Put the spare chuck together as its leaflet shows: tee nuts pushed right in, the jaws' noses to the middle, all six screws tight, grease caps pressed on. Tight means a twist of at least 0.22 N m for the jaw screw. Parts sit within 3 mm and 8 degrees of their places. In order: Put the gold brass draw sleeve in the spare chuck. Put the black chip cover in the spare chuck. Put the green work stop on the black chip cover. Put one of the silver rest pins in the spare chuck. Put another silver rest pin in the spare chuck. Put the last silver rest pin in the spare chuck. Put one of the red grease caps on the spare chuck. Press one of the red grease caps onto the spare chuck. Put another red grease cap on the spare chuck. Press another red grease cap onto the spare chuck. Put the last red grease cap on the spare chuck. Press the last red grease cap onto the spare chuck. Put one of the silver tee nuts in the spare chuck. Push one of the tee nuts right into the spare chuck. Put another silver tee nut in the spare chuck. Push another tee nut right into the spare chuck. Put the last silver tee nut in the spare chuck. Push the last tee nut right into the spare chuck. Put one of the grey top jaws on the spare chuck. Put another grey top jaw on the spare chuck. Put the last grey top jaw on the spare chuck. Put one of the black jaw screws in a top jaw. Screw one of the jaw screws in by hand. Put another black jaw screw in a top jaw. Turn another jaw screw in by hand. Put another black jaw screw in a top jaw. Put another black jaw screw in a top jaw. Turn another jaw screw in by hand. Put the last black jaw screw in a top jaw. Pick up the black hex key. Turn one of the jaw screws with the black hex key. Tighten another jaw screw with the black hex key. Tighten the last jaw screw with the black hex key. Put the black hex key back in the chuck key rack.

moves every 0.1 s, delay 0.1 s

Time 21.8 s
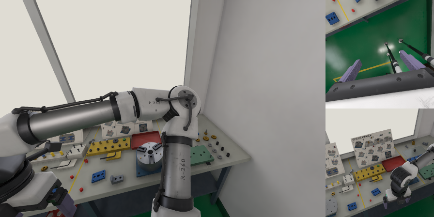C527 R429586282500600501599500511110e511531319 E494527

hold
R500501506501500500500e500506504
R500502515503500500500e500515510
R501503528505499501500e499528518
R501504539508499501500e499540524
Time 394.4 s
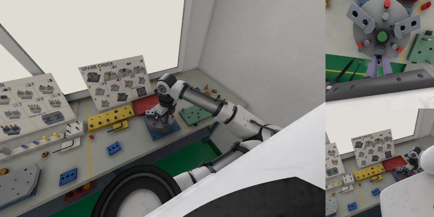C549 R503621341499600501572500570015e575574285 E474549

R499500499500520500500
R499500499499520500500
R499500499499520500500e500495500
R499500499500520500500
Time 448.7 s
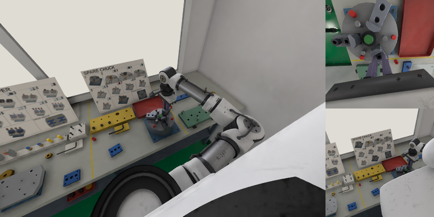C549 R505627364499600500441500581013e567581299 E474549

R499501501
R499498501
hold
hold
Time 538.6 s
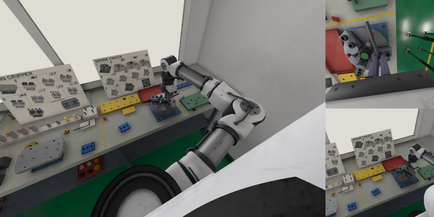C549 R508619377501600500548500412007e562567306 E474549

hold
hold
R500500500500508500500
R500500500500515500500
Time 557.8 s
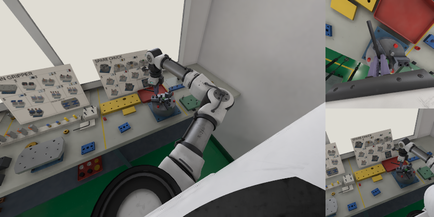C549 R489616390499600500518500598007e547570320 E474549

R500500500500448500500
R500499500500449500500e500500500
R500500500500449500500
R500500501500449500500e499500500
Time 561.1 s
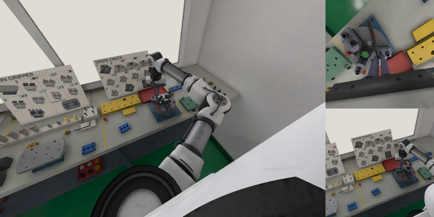C549 R490620389499600499400500504007e547575321 E474549

R500500500500546499500
R500500500500551499500
R500500500500552500500e500499500
R500500500500552500500
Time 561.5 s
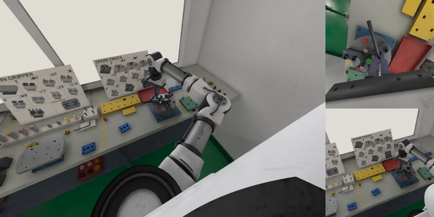C549 R490620389499600499426500568007e547574321 E474549

R500500500500552500500e500498500
R500500501500551500500
R500500501500551500500e500498500
R500500500500552500500
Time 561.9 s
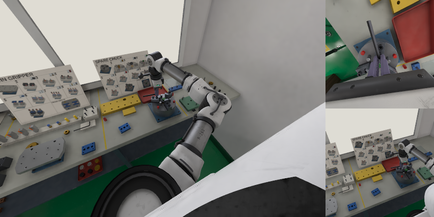C549 R490621390499600500502500600007e547574321 E474549

R500500500500552500500
R500500500500552500500
R500500501500552500500
R500500501500552500500
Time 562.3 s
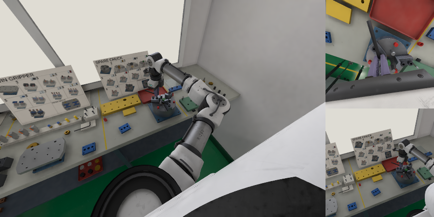C549 R490621390499600500563501578007e547576321 E474549

R500500501501552500500
R500500501501552500500
R500500501501552500500
R500500501500552500500
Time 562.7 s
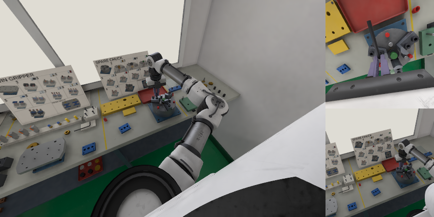C549 R490621390500600500599500514007e546579321 E474549

R500500501501552500500
R500500501501552500500e504477497
R501500501501552500500
R501500501500552500500e502487498
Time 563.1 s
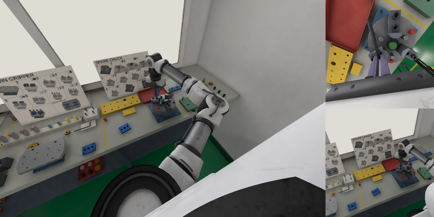C549 R490622390500600501582500442007e547575321 E474549

R501501501500552500500
R501500501500552500500
R501500501500552499500e500498499
R501500501501552499500
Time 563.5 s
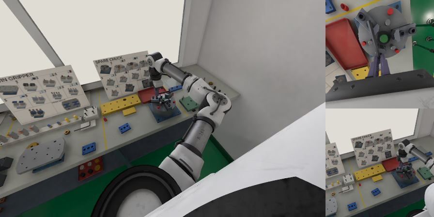C549 R491618390500600500510500401007e547571321 E474549

R501500500501551499500
R501500500500542500500e501497499
R501500500500530500500
R501500500500516499500
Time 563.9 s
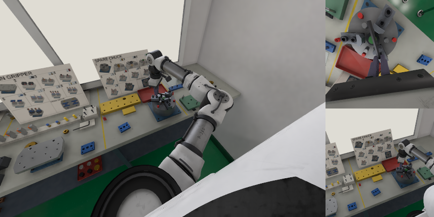C549 R491618389500600500460500408007e547570320 E474549

R501500500500506499500
hold
hold
R501499500500497500500
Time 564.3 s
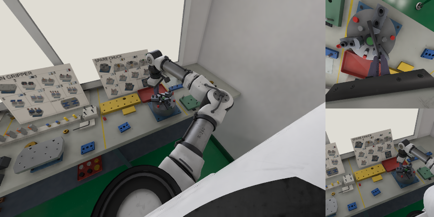C549 R491618389501600500455500411007e547570320 E474549

R501499500500494500500
R501497500
R500495500
R500494500
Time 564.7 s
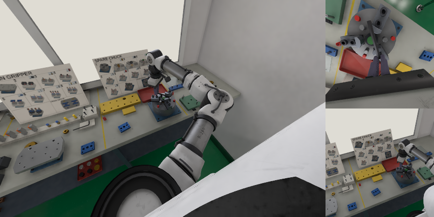C549 R491617389500600500460500408007e547570320 E474549

R500495500
R499497500
hold
hold
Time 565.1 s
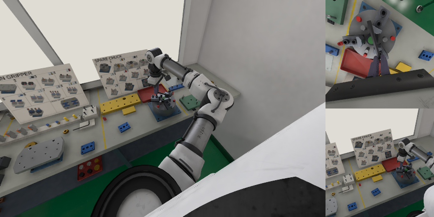C549 R491615389501600500460500408007e547569321 E474549

hold
R500500500500489500500
R501500500500477500500
R500500500500464500500e500500500
R500500500500455500500
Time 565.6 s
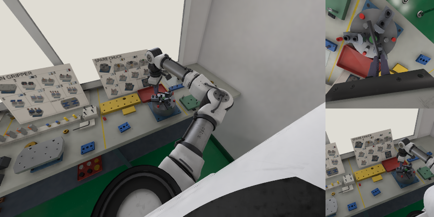C549 R491615390501600500481500402007e547570321 E474549

R500500500500450500500e500500500
R500500500500449500500
R500500500500449500500
R500500500500449500500e500501500
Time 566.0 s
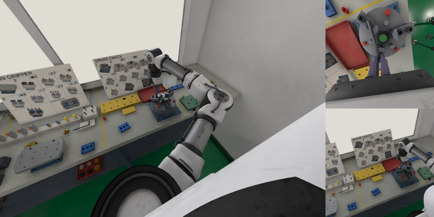C549 R491616390500600500551500414007e547571321 E474549

R500500500500449500500
R500500500500449500500
R500500500500449500500e500501500
R500500501500448500500
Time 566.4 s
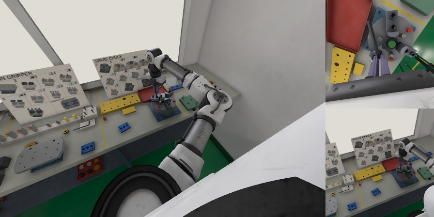C549 R490616390500600501596500471007e547571321 E474549

R500500500500448500500e500499500
R500500500500449500500
R500500500500449500500
R500500500500449500500e500501500
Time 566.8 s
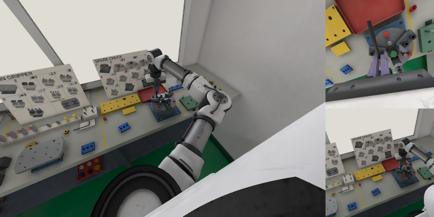C549 R490616390499600500590500544007e547573321 E474549

R500500500500448500500
R500499500501448500500e500499499
R500500500500449500500
R500499500500449500500e500500500
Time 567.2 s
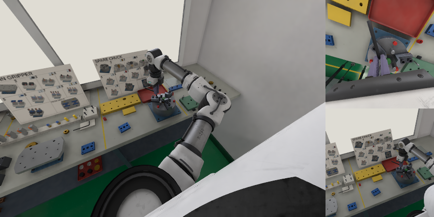C549 R489614390499600500536500593007e546571321 E474549

R500498500500449500500
R500500500500449500500e501500500
R500502500500448500500
R500501500500448500500
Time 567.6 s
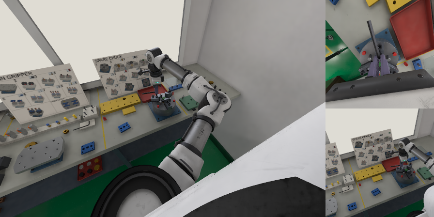C549 R489617390499600499463500593007e546574321 E474549

R500501499500449500500e501501499
R500499500501449500500
R500499500500449500500
R500500500500450500500e500500500
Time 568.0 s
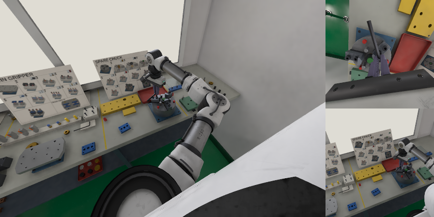C549 R490617389500600500410500543007e547575321 E474549

R500500501500459500500
R500500500500470500500
R500500500500484500500
R500500500500494500500
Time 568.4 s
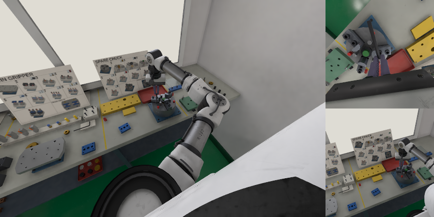C549 R490617389500600499400500491007e546575321 E474549

hold
hold
R500501500
R500502500
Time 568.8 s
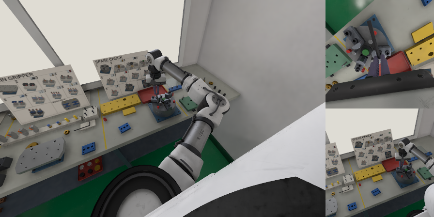C549 R490617389500600499401500489007e546575321 E474549

R500503499
R500503499
R500503500
R500503500
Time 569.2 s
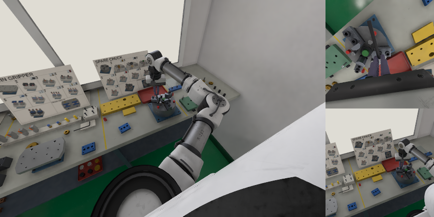C549 R490619389500600499401500489007e547576321 E474549

R500502500
hold
hold
R500502500
